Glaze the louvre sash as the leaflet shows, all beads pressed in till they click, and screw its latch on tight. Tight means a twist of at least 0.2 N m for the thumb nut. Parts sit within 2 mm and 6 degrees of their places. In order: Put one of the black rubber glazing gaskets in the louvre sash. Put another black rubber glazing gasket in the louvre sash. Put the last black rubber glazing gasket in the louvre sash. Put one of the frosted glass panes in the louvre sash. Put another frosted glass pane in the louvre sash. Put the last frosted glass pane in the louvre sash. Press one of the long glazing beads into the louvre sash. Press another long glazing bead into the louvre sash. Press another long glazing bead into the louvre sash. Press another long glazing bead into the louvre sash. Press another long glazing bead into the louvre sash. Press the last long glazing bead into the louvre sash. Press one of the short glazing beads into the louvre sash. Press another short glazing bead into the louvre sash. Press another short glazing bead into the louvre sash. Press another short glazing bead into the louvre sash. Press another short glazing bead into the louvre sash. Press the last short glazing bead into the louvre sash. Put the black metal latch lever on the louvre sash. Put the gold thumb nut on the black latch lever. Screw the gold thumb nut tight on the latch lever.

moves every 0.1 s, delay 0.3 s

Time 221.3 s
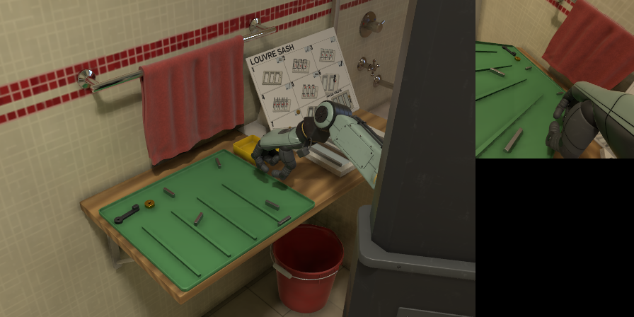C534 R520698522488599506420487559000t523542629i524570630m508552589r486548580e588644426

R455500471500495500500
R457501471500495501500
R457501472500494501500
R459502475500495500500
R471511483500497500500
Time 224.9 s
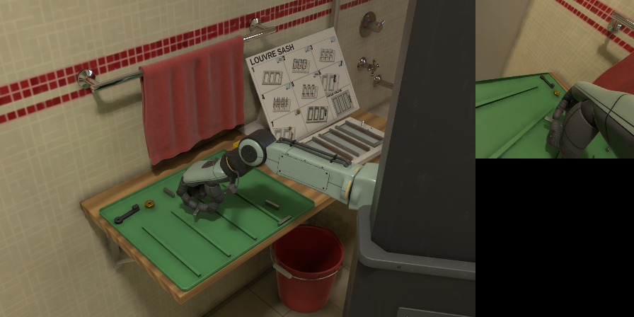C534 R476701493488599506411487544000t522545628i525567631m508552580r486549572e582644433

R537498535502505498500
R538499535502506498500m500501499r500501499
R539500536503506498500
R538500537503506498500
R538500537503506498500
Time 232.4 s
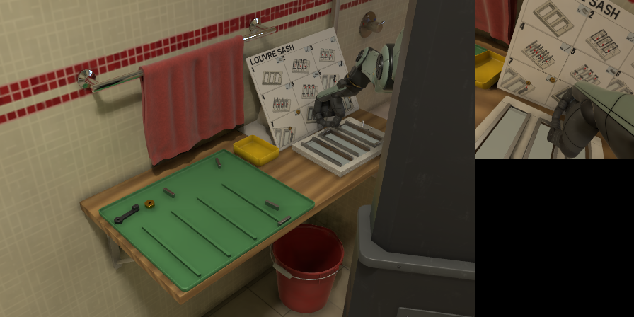C534 R571702594494598480445513582000t523549628i526564630m508554576r486551568e591613504

R488501477502510500500i499502500r500500505
R487502474502511500500
R486501470502512500500
R485501466503513500500
R482501463503515500500
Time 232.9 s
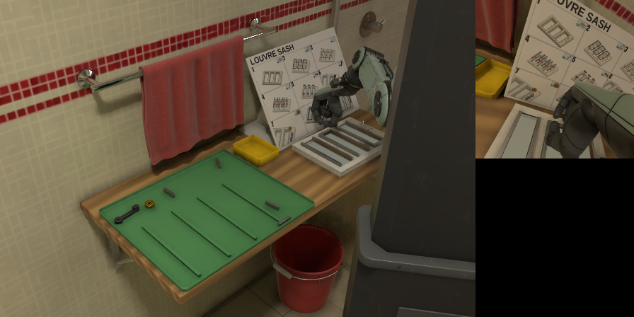C534 R567697586491598484456511589000t523543629i524571631m508553589r486549579e588627487

R479500460503517499500
R478500459503518498500
R479501458503518498500
R479501458503517499500
R479500459503517498500
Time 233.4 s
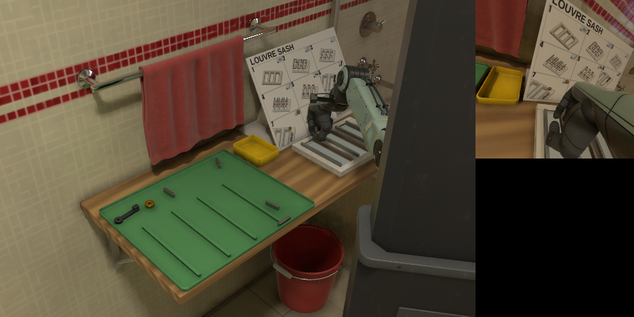C534 R557697566489599493483505598000t523542629i524571631m508553589r486549580e583640459

R479500459503518498500
R479500459503518498500
R479501458502517497500
R479501459502517497500
R480501460501518497500
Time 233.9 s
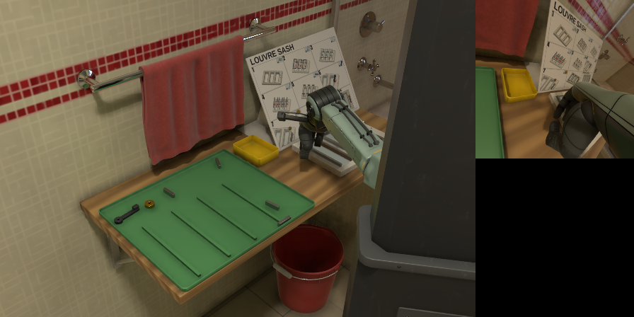C534 R546697544492600503518499598000t523542629i524571631m508553589r486549580e584644435

R480501461501517497500
R479500461501517497500
R477500460500518496500
R478501461500517496500
R480503463499516497500
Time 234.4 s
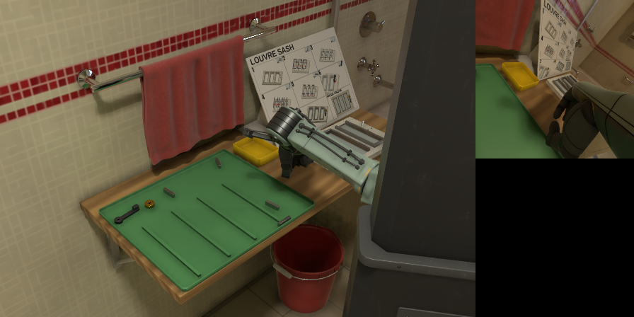C534 R535697522500600510548492587000t523542629i524571631m508553589r486549580e587644429

R486510472499513498500
R492519484499507498500
R496521493498503499500
R498516498
R499509500
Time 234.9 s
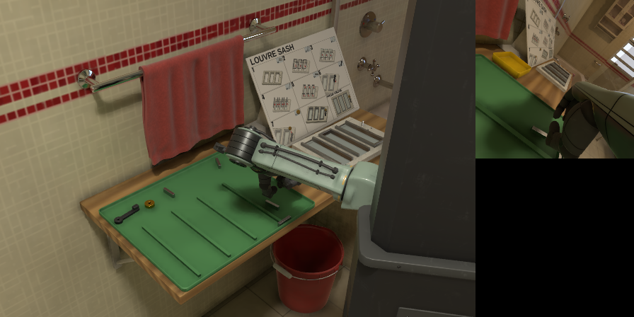C534 R526700504508599511570486570000t523542629i524571631m508553589r486549580e580643434

R500503500
hold
hold
R497506503
R494512506499501499500
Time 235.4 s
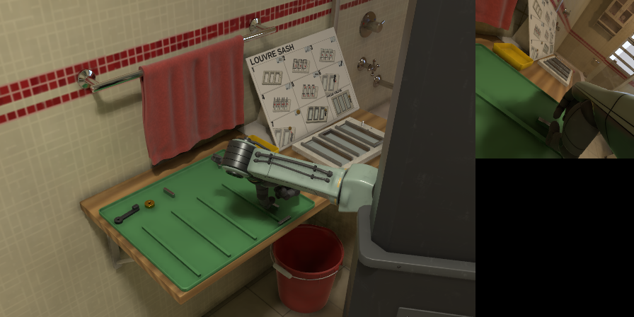C534 R525705503509599509571487569000t523542629i524571631m508553589r486549580e578643435

R495512505
R497509502
R500505500
hold
hold
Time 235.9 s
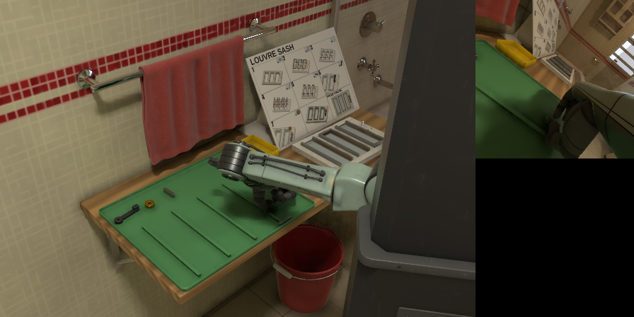C534 R523710505510599508572487568000t523542629i524571631m508553589r486549580e574643437

Rt500504500i501496500
Rt500505500i501495500
Rt500505500i501495500
Rt500499500i500499500
R500499500t500501499i500497498m500500499r500500499
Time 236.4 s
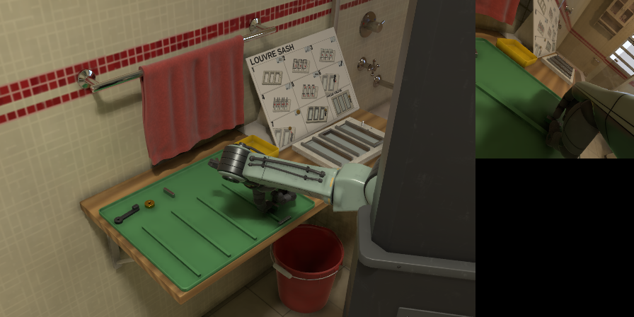C534 R524711505509599508572487568000t523545629i525568631m508553589r486549580e574643437

R500498500t500503497i500495496m500500496r500500496
R500494501t501505497i501495497
R500491501m500500496r500500496
R501484500m500500496r500500497
R501474500m500500496r500500497
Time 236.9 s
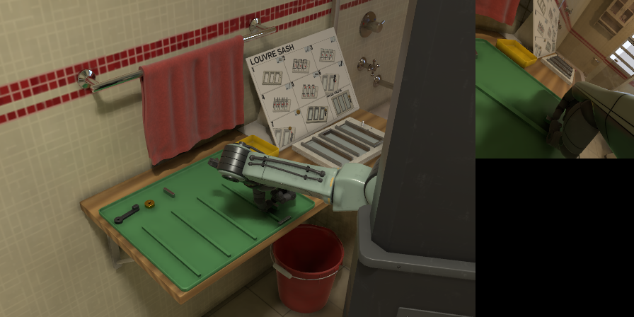C534 R523710505509599508572487568000t522545629i525567631m508553587r486549577e574643437

R507473506500496500500m500500496r500501497
R518481517499489499500
R527490525498484497500m500500497r500501497
R532496528499483497500m500500497r500501497
R533499528499482498500
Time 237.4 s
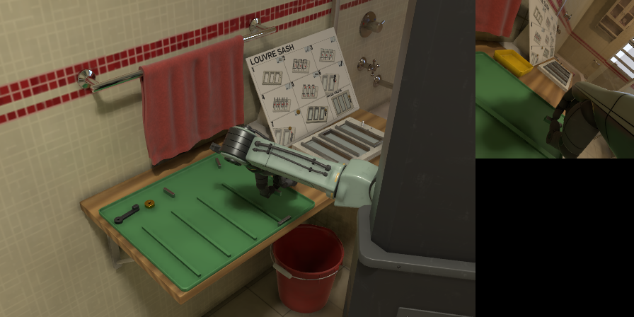C534 R526699507509599509568488572000t523545628i525567631m508553580r486549572e577643436

R533500528499482497500m500501498r500501498
R533501528500482497500
R532501528501482497500
R531500527501482497500
R532500527500482497500
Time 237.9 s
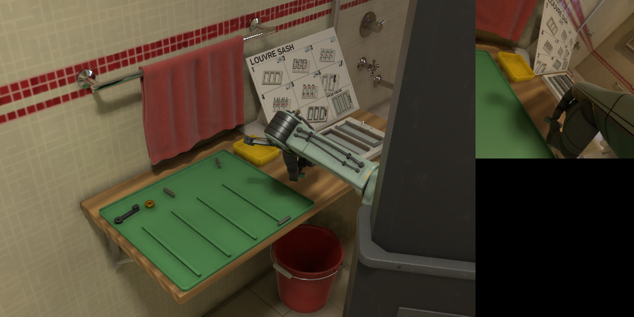C534 R543697522511599507541489591000t523545628i525567631m508554576r486551568e588644429

R531500527501482497500
R530500527501483497500
R529500526501484498500
R528500525502484498500
R527500525502484497500
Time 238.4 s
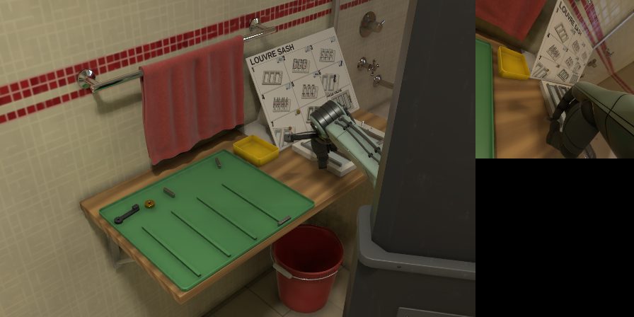C534 R561697537513599510507489599000t523545628i525567631m508554576r486551567e590643423

R527500524501485497500
R528499523501485497500
R528499524502484498500
R527499525502484498500
R528500525501484497500
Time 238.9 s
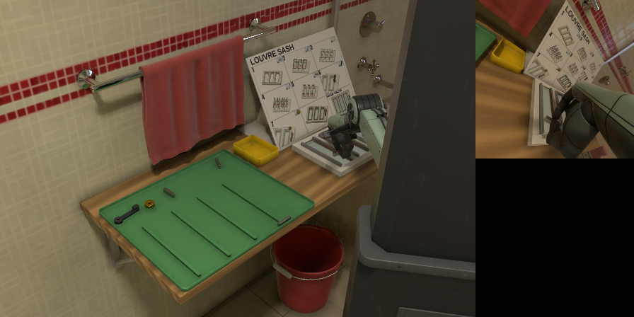C534 R574697550514598515480488597000t523545628i525567631m508554576r486551567e586644428

R529500524501484497500
R525504520501487498500
R517510514501491498500
R509513507501495499500
R503513502
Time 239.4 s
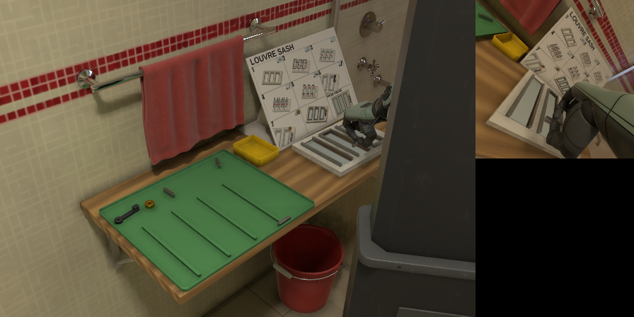C534 R591697565512597522448488585000t523545628i525567631m508554576r486551567e588643443

R500508500
R499503499
hold
hold
R501500500
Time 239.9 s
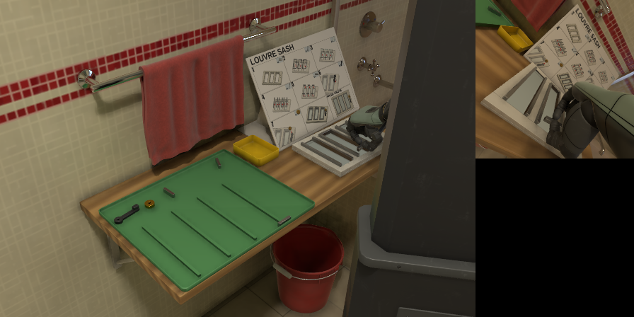C534 R595703568512596523443487581000t523545628i525567631m508554576r486551567e590642449

R502502498499501499500
R503503497498502498500
R501504496
R498504497499501500500
R499504499496500505500
R502503501492500510500
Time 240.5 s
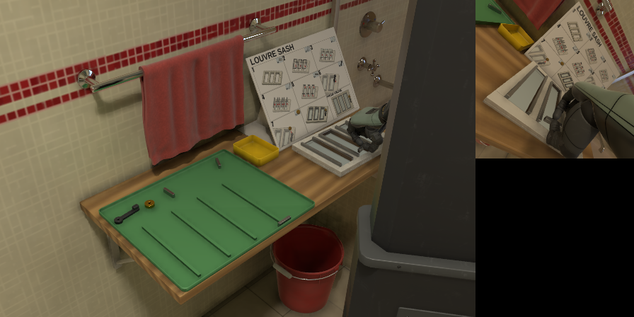C534 R596703567514597522444489582000t523545628i525567631m508554576r486551567e590642448

R504504501489500512500
R504504502490500511500
R503504501494500507500
R502505500
R501506500
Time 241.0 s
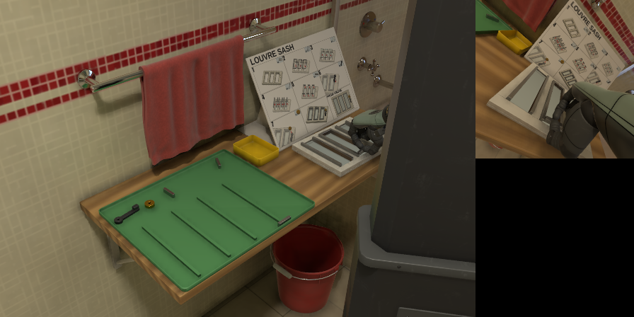C534 R595706566502599511446492583000t523545628i525567631m508554576r486551567e592641454

R500505500
R501505500
R501504500
R501502500
R501499500
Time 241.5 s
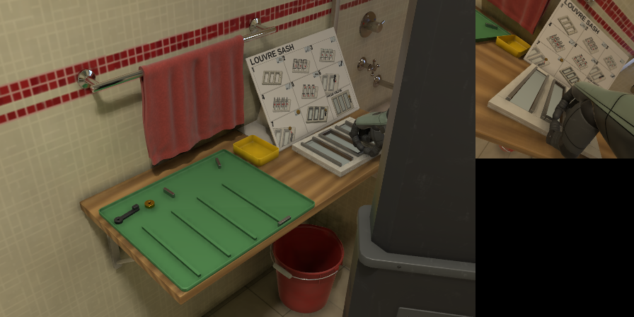C534 R596708566496600506446493584000t523545628i525567630m508554576r486551567e594640458

R501498500
R501498500
R501496500
R501493500
R502489501
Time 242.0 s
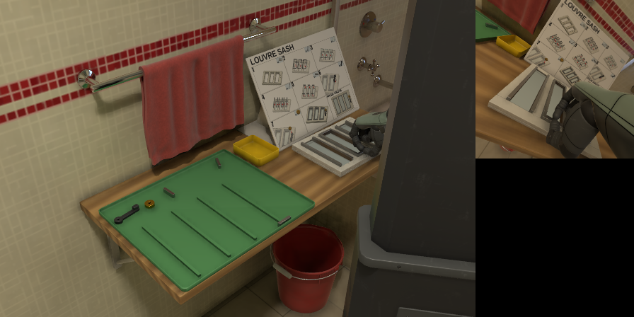C534 R596707565496600506446493584000t523545628i525567631m508554576r486551567e594640458

R501488500i501496498
R500493500i500497499
R500498500t499503499
hold
hold
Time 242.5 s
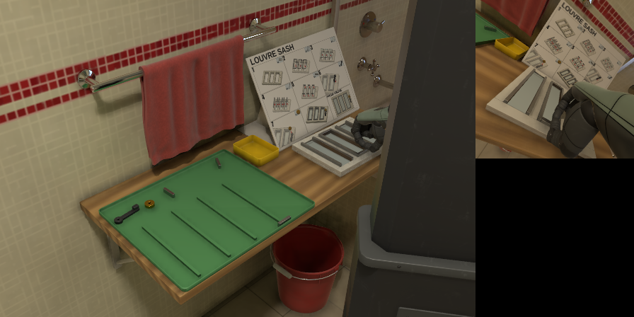C534 R596703566496600506446493584000t523548627i526564629m508554576r486551567e594640458

R498488499t500502500i500498499m500500501r500500501
R493477497t500499501i500502500m500501504r500499505
R478480493500498500500t500495501i499506501m500499507r500500508
R462490488499496500500t500494501i499506501m500498510r500498510
R455496484499495500500m500499508r500498507
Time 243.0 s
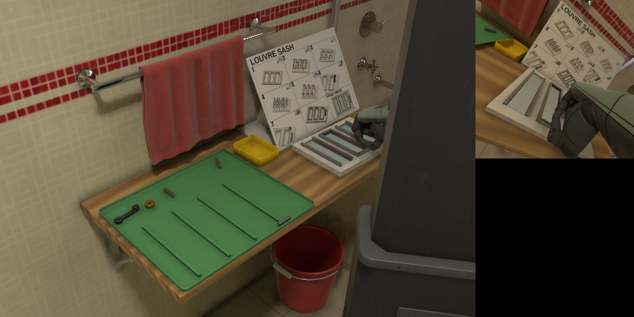C534 R596701566496600506446493584000t522548627i525564630m508554576r486551568e594640457

R454498483500495501500m499500506
R455499483500495501500
R455499484499495500500
R455499483499495500500
R454500482500495501500
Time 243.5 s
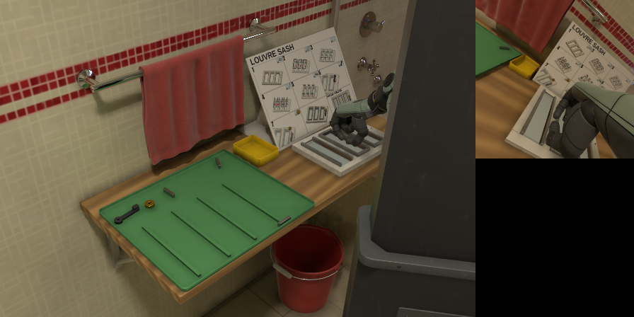C534 R577695559496600506441493580000t522543628i524570631m508553588r486549579e589642449

R453500482500495501500
R453500482500495501500
R453500483500495501500
R453500483500495501500
R456501484499495501500
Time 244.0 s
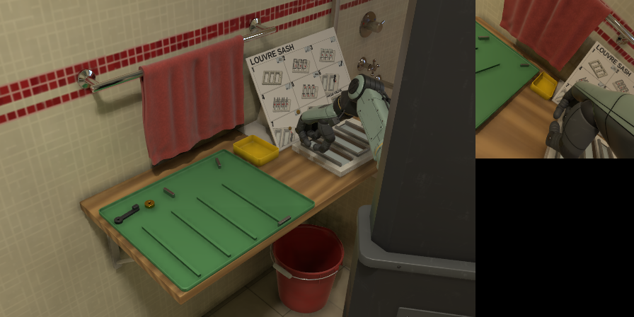C534 R551695550496600504433494574000t522542629i524571631m508552589r486548579e585643442

R460500486499495501500
R467499489500496501500
R474499491500497501500
R483500494
R489500496500499501500
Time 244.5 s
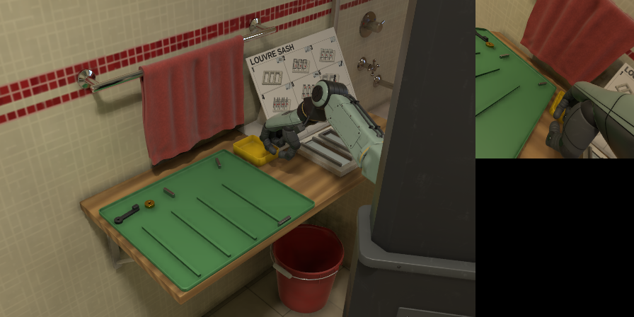C534 R527695541496600503427495568000t522542629i524571631m508552589r486548579e582643441

R494500498
hold
R500500500500500500500
hold
hold
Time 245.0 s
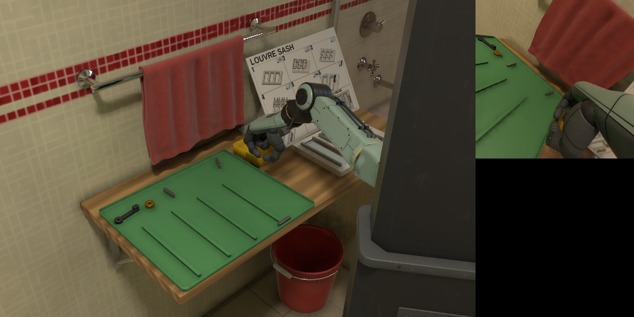C534 R518695538495600503425494566000t522542629i524571631m508552589r486548579e581643441

R499500499 B501500498
R498500498500499500500 B501500495
R497500497 B502500491
R495500495500499500500 B503500488
R493500493500498500500 B504500486
R490500491500498500500 B504500483
R487500489500497500500 B505500481
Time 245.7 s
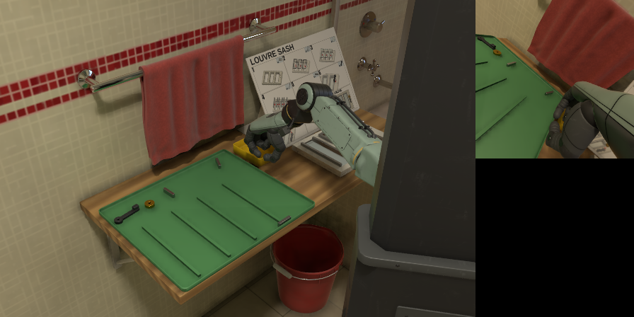C534 R518695538495600503425494566000t522542629i524571631m508552589r486548579e582643441

R485500488500497500500 B505500479
R484500487500497500500 B505500479
R483500486500496501500 B505500478
R482500486499496501500 B506500478
R481500486499496500500 B506500479
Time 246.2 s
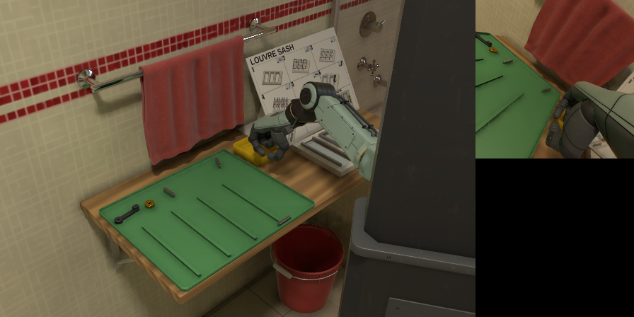C534 R521695540496600504427494568000t522542629i524571631m508552589r486548579e584643442

R481500486500496500500 B505500481
R482500487500496500500 B504500482
R483500488500496500500 B504500484
R485500489500496501500 B503500487
R487500491500497501500 B502500490
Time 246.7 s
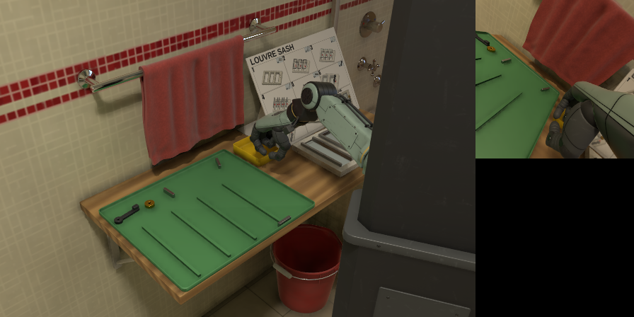C534 R522695540496600504427494568000t522542629i524571631m508552589r486548579e587643444

R489500493500497500500 B502500493
R491499495
R493500496
R495500497500499501500
R497500498
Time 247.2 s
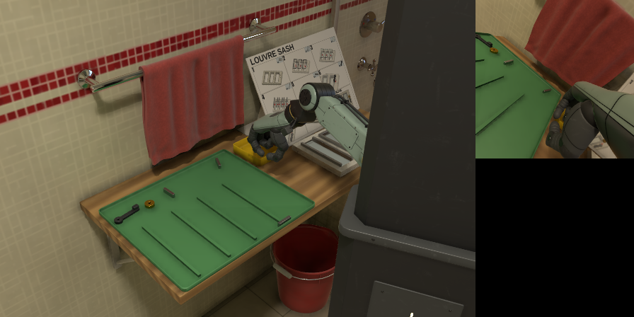C534 R520695539496600504426494567000t522542629i524571631m508552589r486548579e588643444

R498500499500499500500
hold
hold
hold
hold
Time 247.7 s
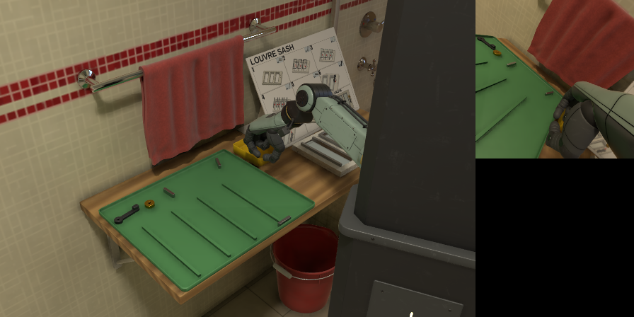C534 R518695538495600504425494565000t522542629i524571631m508552589r486548579e588643445

R500499500e500503500
Re500507500
Re500510501
Re499512501
R500499500e499515502
Re499517502
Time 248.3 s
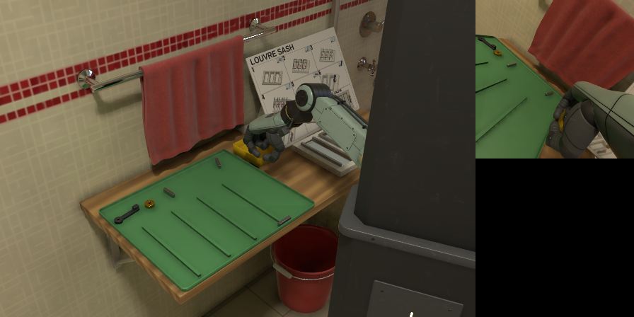C534 R517695538495600504424494565000t522542629i524571631m508552589r486548579e588645445

Re498519503
Re498519504
Re498519504
Re497519505
Re497520505
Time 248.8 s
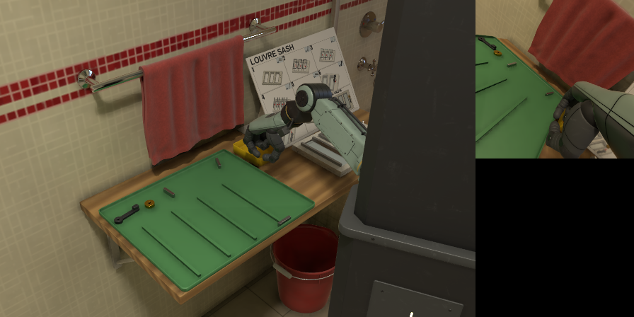C534 R517695538495600504424494565000t522542629i524571631m508552589r486548579e587653446

Re497520506
Re496519506
Re497517506
Re497515505
R500500500e497512505
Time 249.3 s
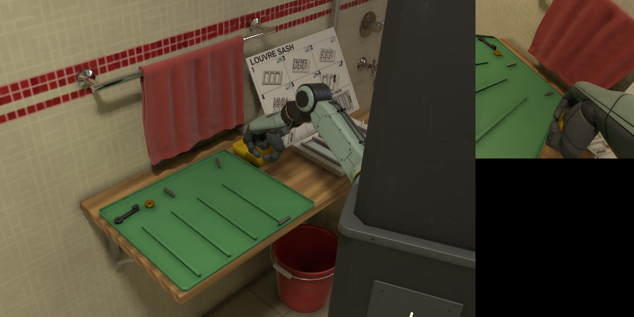C534 R517695538495600504424494565000t522542629i524571631m508552589r486548579e586664448

R500501500e498509504
Re498506503
hold
hold
hold
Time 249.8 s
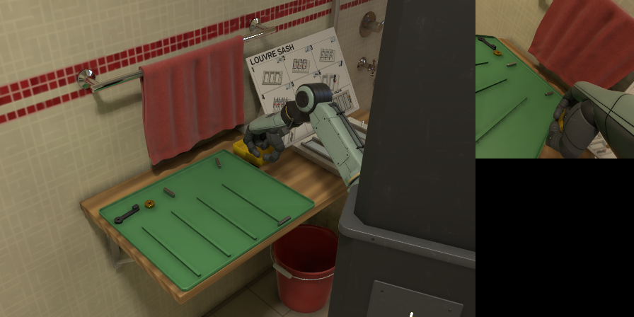C534 R517695538495600504424494565000t522542629i524571631m508552589r486548579e585672450

R494502503500496500500
R488503507500491501500
R484502511501487501500
R481502514501484501500
R479503515501483501500
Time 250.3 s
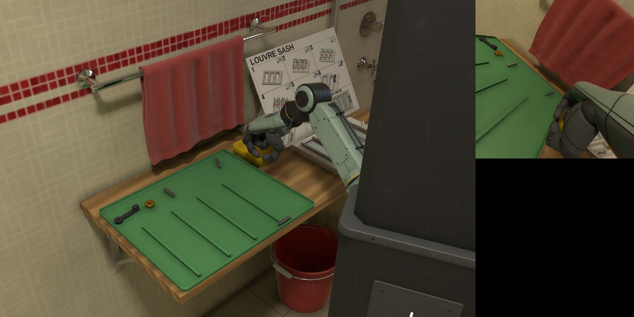C534 R516695538495600504423494563000t522542629i524571631m508552589r486548579e584672452

R479504515500483501500
R479504514500483502500
R479503514501483502500
R479502514501483502500
R479502514500483502500
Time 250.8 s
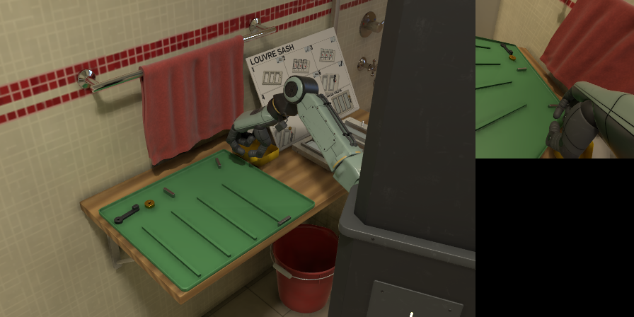C534 R507696545493600503409493541000t522542629i524571631m508552589r486548579e577669465

R479502514500483502500
R480502513500484502500
R481502513500485501500
R482503511500486501500
R486508508500490501500
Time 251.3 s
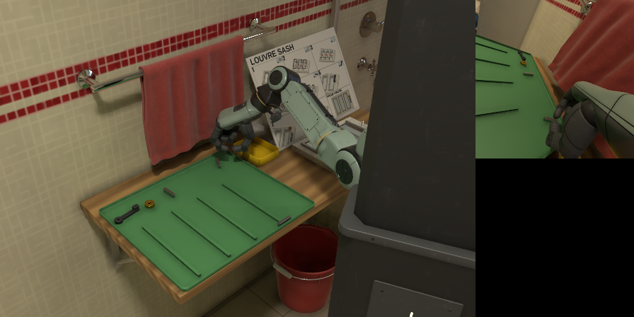C534 R495698553490599501401490509000t522542629i524571631m508552589r486548579e569660481

R492514505500494501500
R497515502
R499511501
R500506500
hold
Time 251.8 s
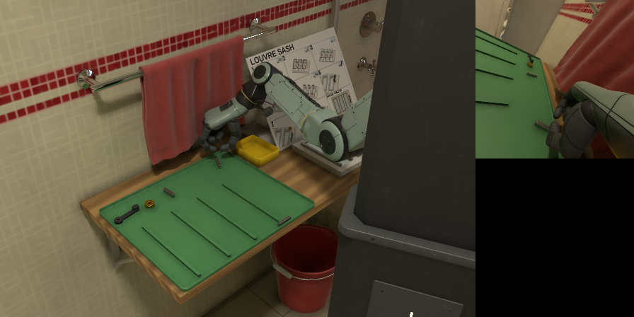C534 R485703559488599497402488483000t522542629i524571631m508552589r486548579e561650494

hold
hold
hold
hold
hold
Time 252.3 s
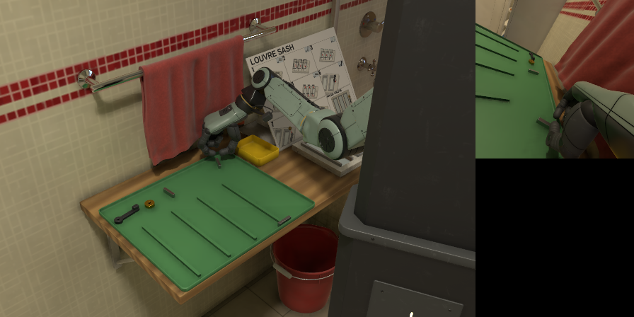C534 R485706559488599497402488483000t522542629i524571631m508552589r486548579e561650494

hold
hold
R501506496
R502512493501501501500
R502513495
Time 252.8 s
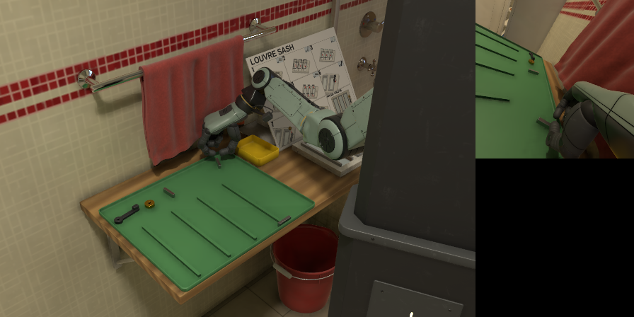C534 R485706559488599498402488483000t522542629i524571631m508552589r486548579e561650494

R501510498
R501506500
hold
R500500500
hold
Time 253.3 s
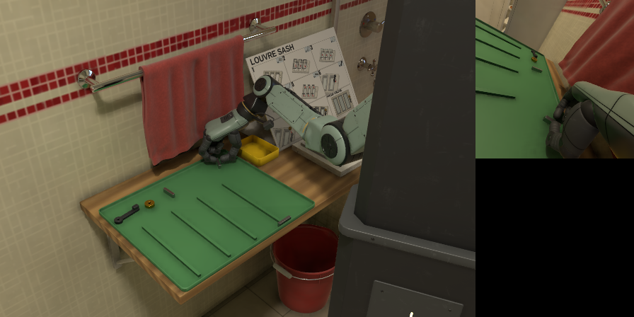C534 R486710557487599499402487484000t522542629i524571631m508552589r486548579e562652492

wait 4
Rt500503500i501496500
Rt500505500i501495500
Rt500505500i501495500
Rt500500499i500499499
Rt500502499i500496498m500500499r500500499
Rt500504498i500495497m501500496r500500497
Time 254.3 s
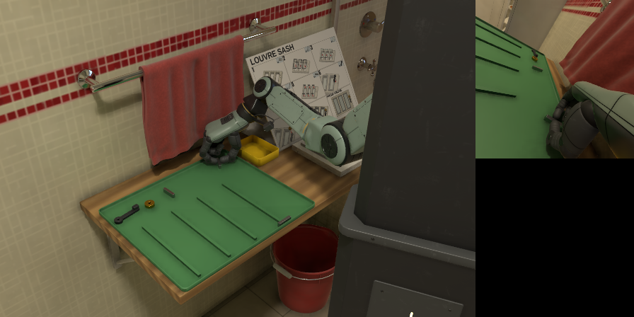C534 R486711557487599499402487484000t522545629i525568631m507553589r486548579e562652492

R500499500r500500496
R500497500t501505498i501495498m500500496
R500494500i501494497m500500496r500500497
R500491500m500500496r500500497
R501485500
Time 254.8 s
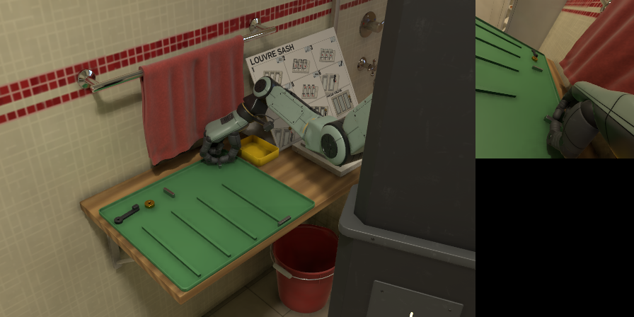C534 R486711557487599499402487484000t522545629i525567631m508553586r486549576e562652492

R502474500t501506497m500500496r500501497
R511471498500502500500
R528480496501506500500m500500497r500501497
R542490493501508500500m500501497r500501497
R550495492501509500500
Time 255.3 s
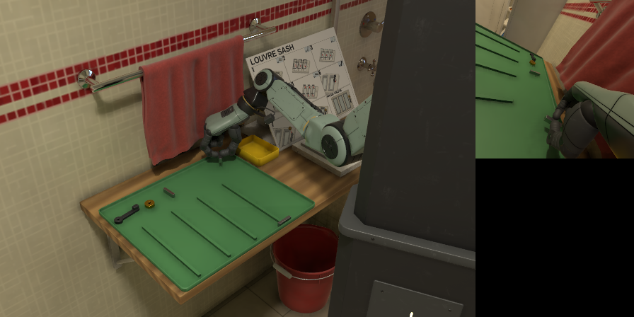C534 R486703557487599499402487484000t522545629i525567631m508553581r486549572e563653491

R553498493501511500500
R554500496502512499500r500501499
R554500500502512499500
R553500508502513499500
R551501517502514499500
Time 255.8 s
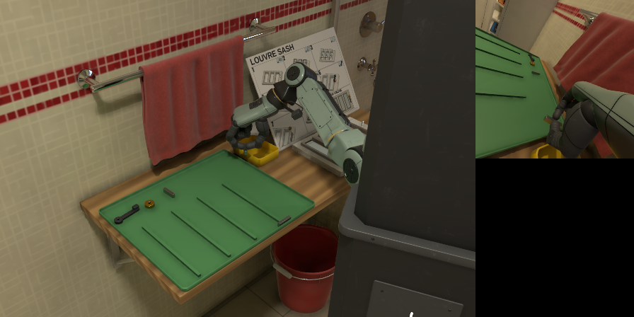C534 R508697554487599504401487499000t522545629i525567631m508554576r486550568e576663479

R548501525503515499500
R546501529503517498500
R543499532503517498500
R542499534503516498500
R542500534503516497500
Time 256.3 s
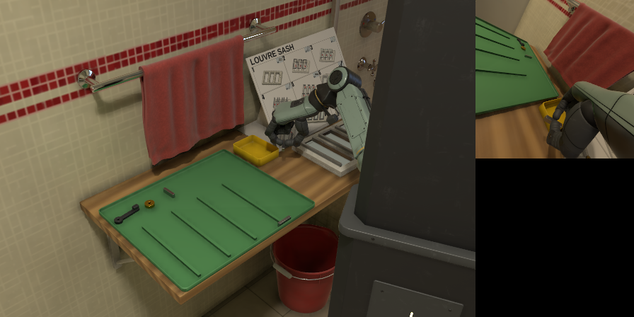C534 R536696560489599512404486524000t522545629i525567631m508554576r486551567e586668470

R543501533504517497500
R543501534504517497500
R542500534503517497500
R542499535503517497500
R542500535504517497500
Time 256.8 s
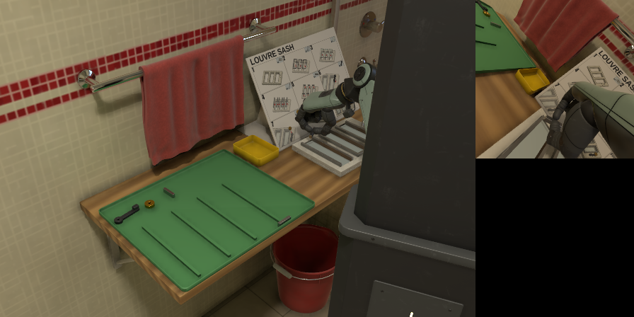C534 R560696578497598519415487552000t522545629i525567631m508554576r486551567e591667473

R541500533503516497500
R537502529503514497500
R527507521502511497500
R517513513502507498500
R507515506
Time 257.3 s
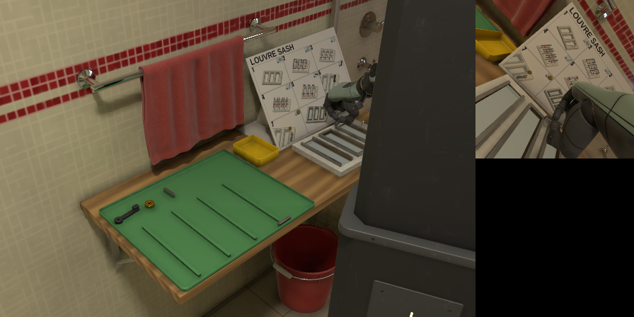C534 R583696596508597522434488575000t522545629i525567631m508554576r486551567e595664481

R501512502501501499500
R500506500
hold
hold
R492502509501499502500
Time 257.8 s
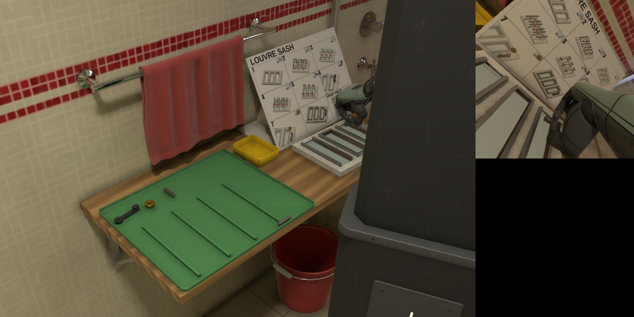C534 R592702603513596523443488581000t522545629i525567631m508554576r486551567e597662483

R485503516503498503500
R488504512502498502500
R495504505
R498504500
R498504498500500501500
